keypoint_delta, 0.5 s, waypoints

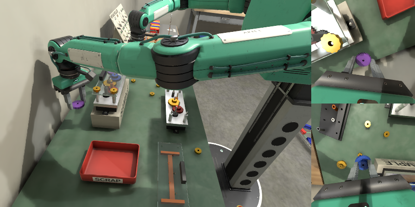R -57 419 867, 0 100 0, 24 0 -97, 28. L -254 449 536, 2 100 -2, -57 -1 -82, 46. Base. Camera 552, 6 62 78, 99 -10 0

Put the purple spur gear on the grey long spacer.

R653497365502500468499499527 L500500499505500508494500492 B500500500
